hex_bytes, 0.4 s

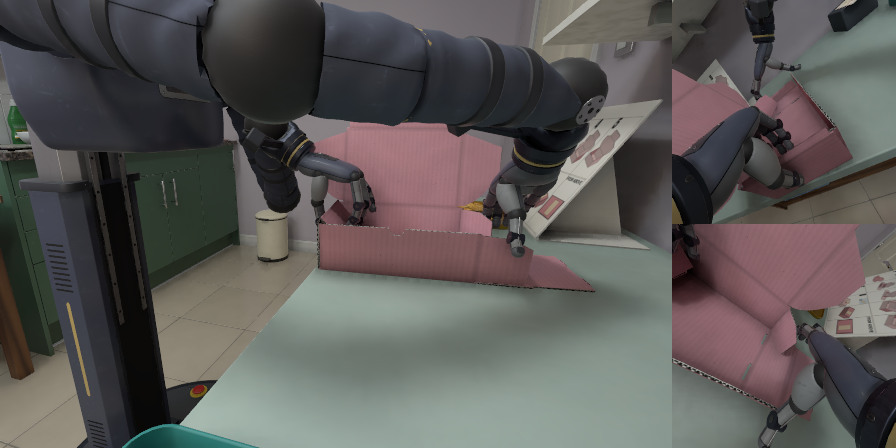R 248 162 477, -1 100 -4, 22 5 97, 96, tips 15 -36 106, 22 129 108, 4 130 108, -13 131 105, -31 125 83. L 26 156 550, 26 96 -6, -94 27 22, 33, tips 16 0 124, 23 -47 119, 5 -49 124, -11 -45 116, -28 -83 109. Base. Camera 1011, 0 27 96, 100 -1 0

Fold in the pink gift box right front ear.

81B8437E57D47F48080007FF8A088C7F573089D7FF7368A18007248A981A7438BE800800800800800800CEA800800800800800800800800800800800800800800800800800800
